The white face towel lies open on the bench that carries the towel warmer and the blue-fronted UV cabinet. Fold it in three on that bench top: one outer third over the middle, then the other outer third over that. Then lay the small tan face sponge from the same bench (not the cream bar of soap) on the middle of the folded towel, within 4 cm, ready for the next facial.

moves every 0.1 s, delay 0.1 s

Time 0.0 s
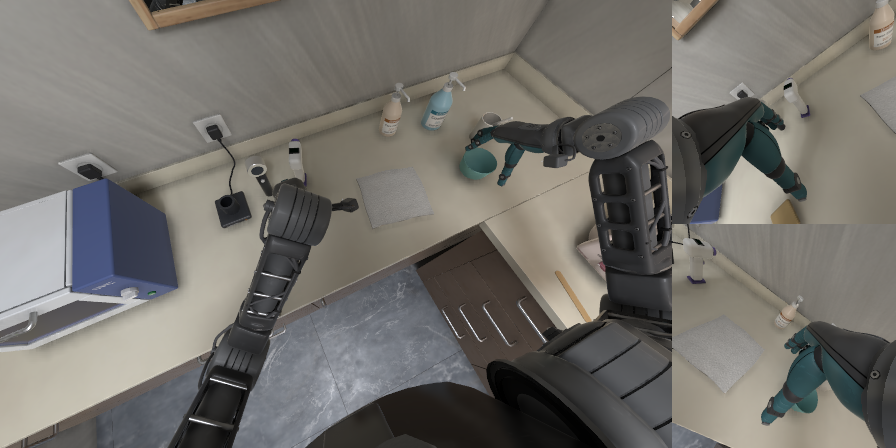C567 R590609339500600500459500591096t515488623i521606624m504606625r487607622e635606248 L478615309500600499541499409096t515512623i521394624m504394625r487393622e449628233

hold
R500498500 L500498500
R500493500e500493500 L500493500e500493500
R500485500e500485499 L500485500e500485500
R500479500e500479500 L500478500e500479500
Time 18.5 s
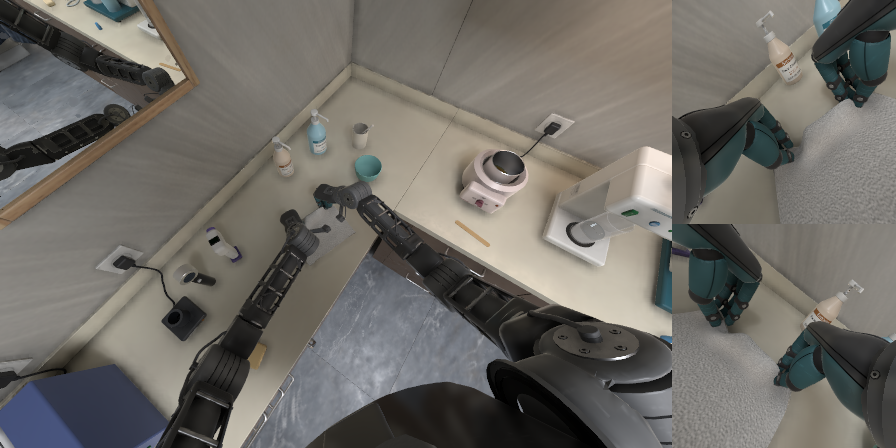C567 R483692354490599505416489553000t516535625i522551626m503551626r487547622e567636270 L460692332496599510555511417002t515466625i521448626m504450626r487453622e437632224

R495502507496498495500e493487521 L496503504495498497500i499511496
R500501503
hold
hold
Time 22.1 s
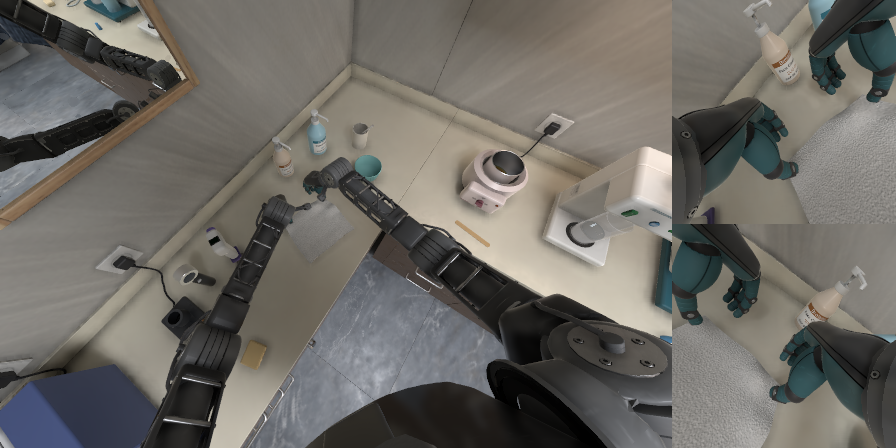C567 R478686361505600494422507562045t515517625i521577625m504577626r487578622e557626286 L452686340505600494546492411045t515483624i521423625m504423625r487423622e434624234

hold
R501503500 L501504500
R502509499500500499500 L503510498
R503515497 L504515497
R502517497 L503517496
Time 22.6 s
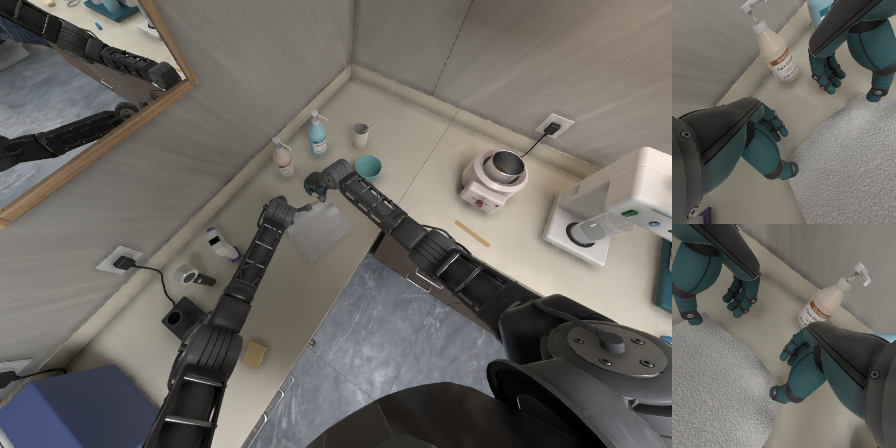C567 R478688361505600494422508562045t515517625i521577625m504577626r487578622e557626285 L453689340505600494546492411045t515483624i521423625m504423625r487423622e435624234

R502516498 L502516498
R501513499 L502514498
R501510499 L502511499
R501508499 L501508499
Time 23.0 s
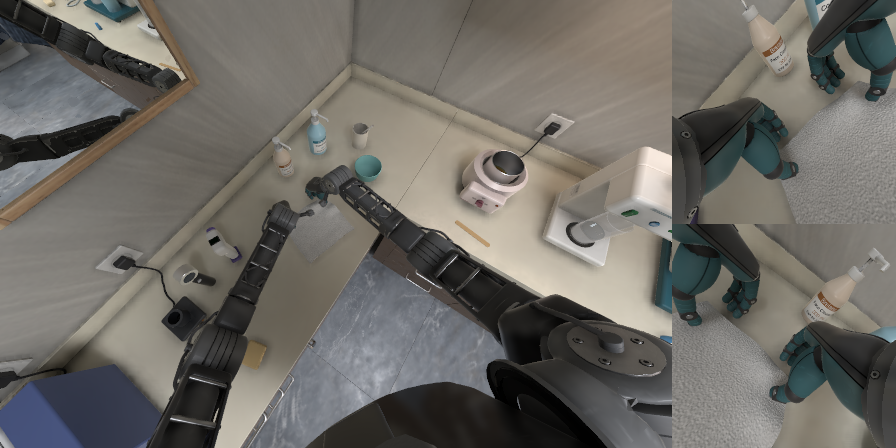C567 R479694360505600494422508562045t515517625i521577625m504577626r487578622e556626284 L453695339505600494546492411045t515483624i521423625m504423625r487423622e437625234

R501506499 L500506500
R500505500 L500505500
R500505499 L500505499
R501504499 L500505498
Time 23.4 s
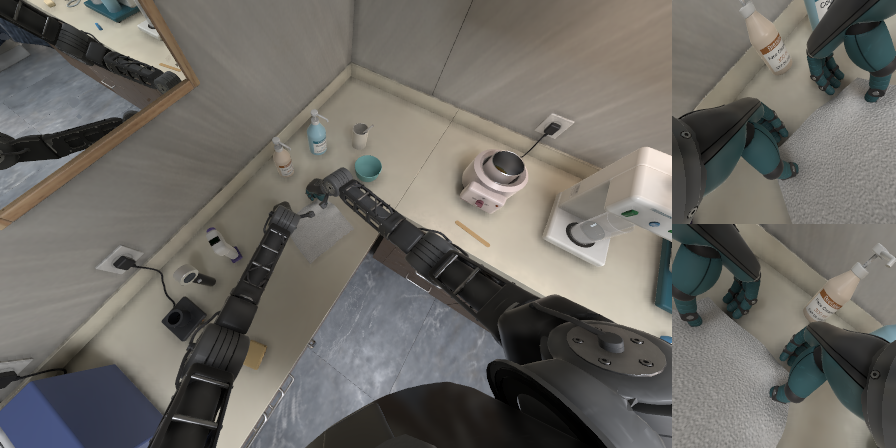C567 R479696360505600494422507562044t515517625i521576625m504576625r487578622e555627284 L454697339505600494546492411044t515484624i521424625m504424625r487423622e438625234

Lm500498501
Rm501502500 Li500498501
R502504498 Lt500499500m500497501
Rt500513499i500489500m500489500r500488500 Lt500488500i500510501m500510501r500512500
Rt500513500 L500505497i500511500m500511500
R504504497t500512500i500488500m500488500r500487500 L501505495t500488500i500513500m500512500r500513500
